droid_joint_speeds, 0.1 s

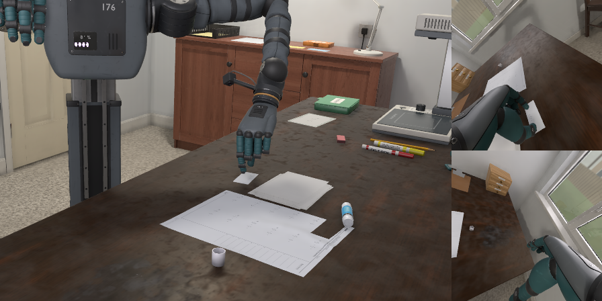R joints 125 38 -96 98 -92 83 -120, 486 -111 330, 0 0 -100, 100 0 0, 96, tips 15 -12 123, 21 106 124, 4 106 125, -13 107 122, -28 104 102. L joints 58 107 -94 126 100 -23 -34, 287 311 30, 1 0 -100, -79 62 0, 19, tips 15 -23 124, 15 -71 125, 6 -43 74, -10 -40 66, -22 -39 59. Torso joints 655. Camera 1354 -75 420, -91 28 -30, 28 96 6

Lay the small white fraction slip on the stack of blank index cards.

[0.00, 0.00, 0.00, 0.00, 0.00, 0.00, 0.00, 0.00, 0.000, 0.000, 0.000, 0.000, 0.000, 0.000, 0.000, 0.000, 0.000, 0.000, 0.000, 0.000, 0.000, 0.000, 0.000, -0.05, -0.09, -0.07, -0.07, -0.05, 0.11, 0.00, 0.80, 0.000, 0.000, 0.000, 0.000, 0.000, 0.000, 0.000, 0.000, 0.000, 0.000, 0.000, 0.000, 0.000, 0.000, 0.000, 0.000]
